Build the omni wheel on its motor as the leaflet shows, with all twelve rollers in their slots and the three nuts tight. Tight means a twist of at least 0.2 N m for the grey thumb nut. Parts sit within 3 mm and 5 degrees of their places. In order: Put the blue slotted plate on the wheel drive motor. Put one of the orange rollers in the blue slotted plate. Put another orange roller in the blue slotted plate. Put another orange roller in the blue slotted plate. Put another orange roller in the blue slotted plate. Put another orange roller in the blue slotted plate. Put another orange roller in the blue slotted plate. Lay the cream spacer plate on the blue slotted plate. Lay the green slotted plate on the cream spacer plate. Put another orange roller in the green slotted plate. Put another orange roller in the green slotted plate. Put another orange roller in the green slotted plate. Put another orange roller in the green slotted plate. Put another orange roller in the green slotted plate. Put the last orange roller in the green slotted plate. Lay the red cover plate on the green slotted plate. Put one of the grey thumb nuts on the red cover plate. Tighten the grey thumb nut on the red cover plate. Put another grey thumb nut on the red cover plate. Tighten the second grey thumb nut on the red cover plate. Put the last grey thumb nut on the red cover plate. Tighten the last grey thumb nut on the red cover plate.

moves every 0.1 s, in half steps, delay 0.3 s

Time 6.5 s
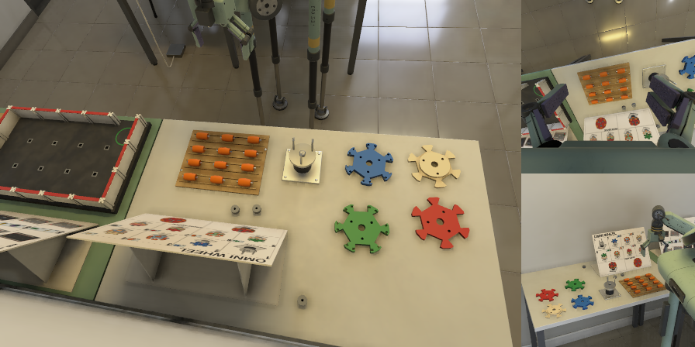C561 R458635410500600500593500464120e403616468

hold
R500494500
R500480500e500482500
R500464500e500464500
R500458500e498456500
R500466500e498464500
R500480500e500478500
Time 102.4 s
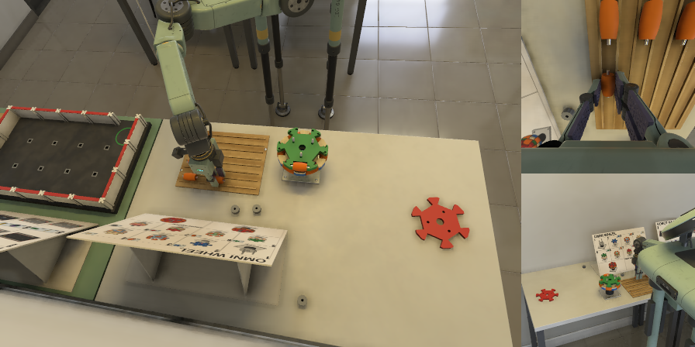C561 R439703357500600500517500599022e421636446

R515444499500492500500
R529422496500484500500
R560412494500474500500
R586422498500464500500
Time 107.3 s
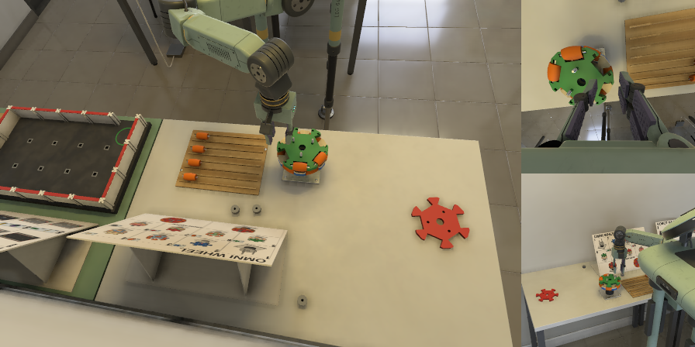C561 R485672370501600500403501522036e428627438

R385530560502398500500
R386530558500400500500
R388534554500400502500e484518593
R394536549500408502500e493506582
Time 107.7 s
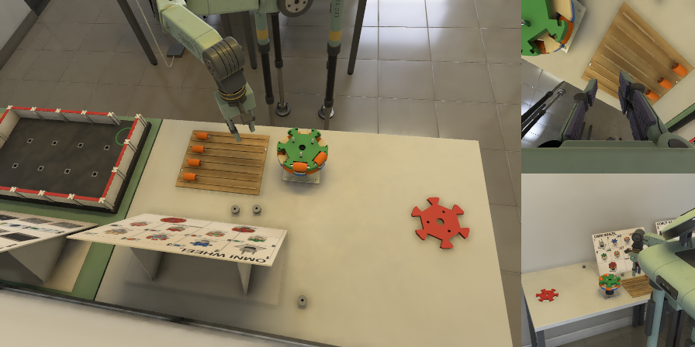C561 R461678382500600500413500451036e417631460

R401540542502428502500e494520566
R419550534502454500500e496536550
R444558521500478500500
R473554513500492502500
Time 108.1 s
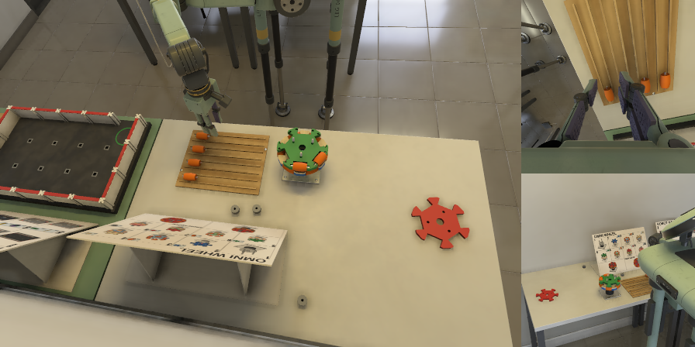C561 R438684393500600499463500407035e413636479

R491538504
R500524500
R500510498
hold
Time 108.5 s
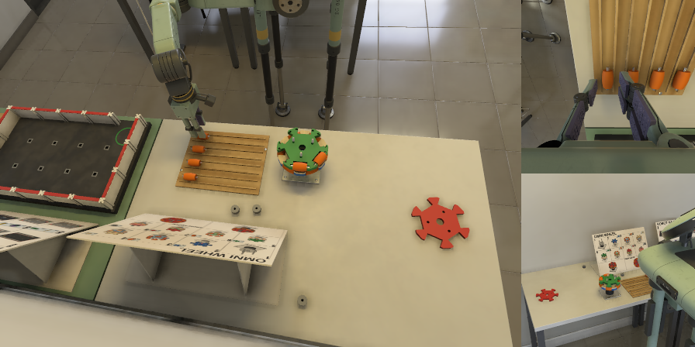C561 R425695398501600500484500401036e412643487

R500500500
hold
R500504500
R498512500500502500500
R498518502
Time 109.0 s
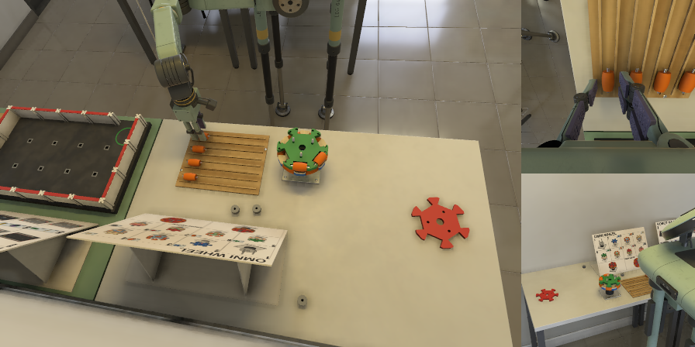C561 R425698398500600500484500401036e412644487

R500520502
R500516500
R500510500
R498504500500500500465
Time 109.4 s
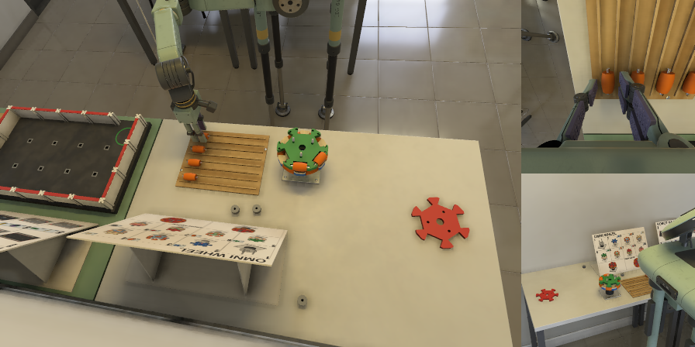C561 R425701398500600500483500401036e412645488

hold
hold
hold
hold
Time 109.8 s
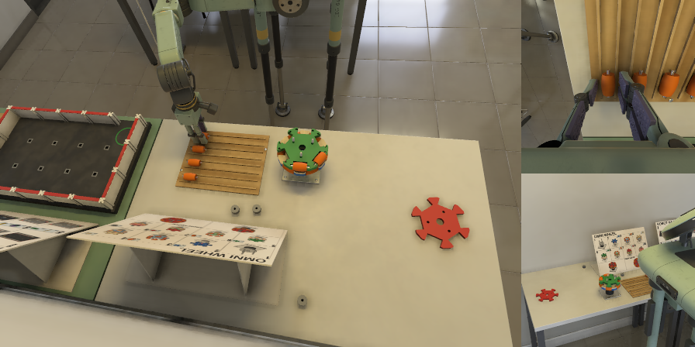C561 R425703398500600500483500401032e412646488

hold
hold
hold
R502496500
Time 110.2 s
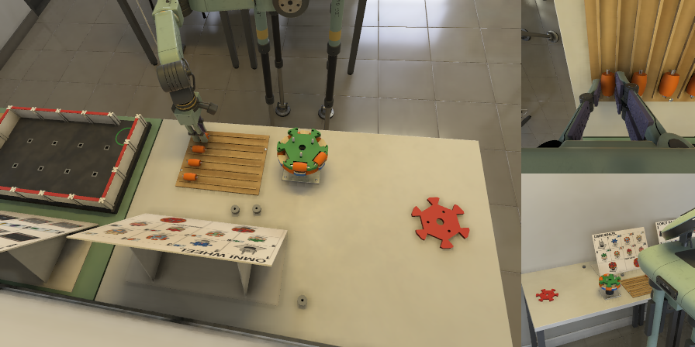C561 R425703398500600500483500401023e412646488

R502484500
R511474498
R532468493
R562462487
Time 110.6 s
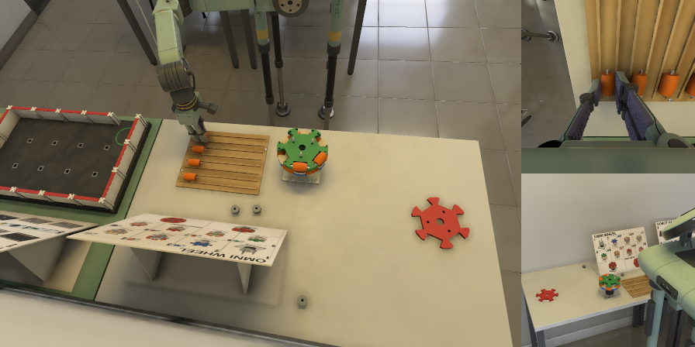C561 R425702398500600500483500401022e412646488

R592458481
R613456477
R624456473
R625454471
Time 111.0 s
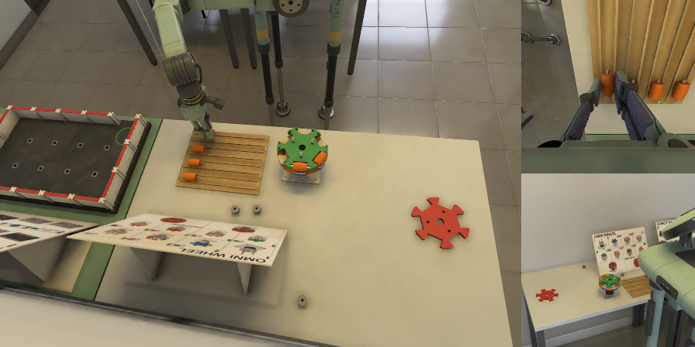C561 R433695396499600500483500401022e412642485

R623456471
R625456471e524470407
R627454470
R623456471
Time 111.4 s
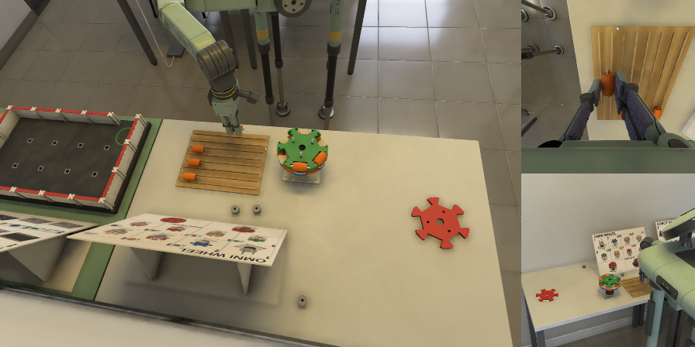C561 R458686391499600500483500401022e414635471

R618460474
R613466477
R598476480
R579490484
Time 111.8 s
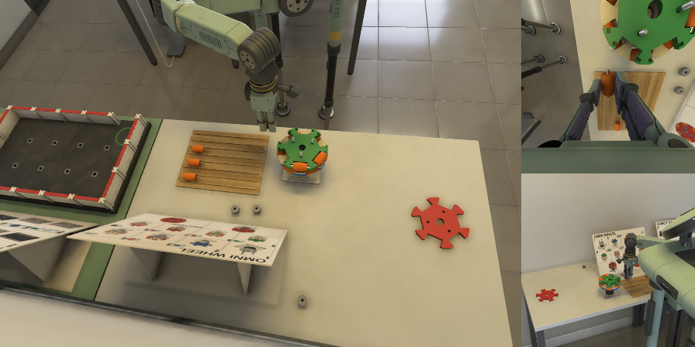C561 R484677385499600500483500401022e420628451

R552508488
R532520494
R513522499
R502516500
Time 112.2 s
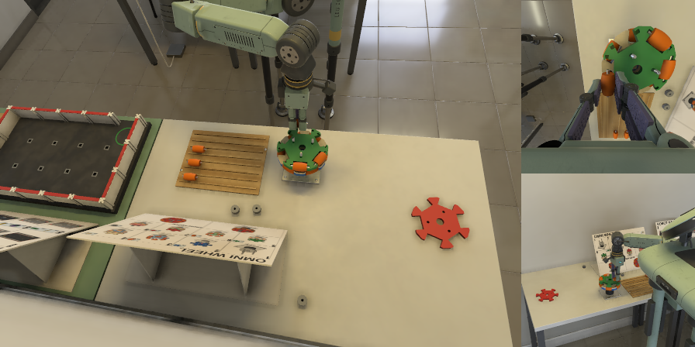C561 R503673381499600500483500401022e430622436

R498508502
hold
R500500500
hold
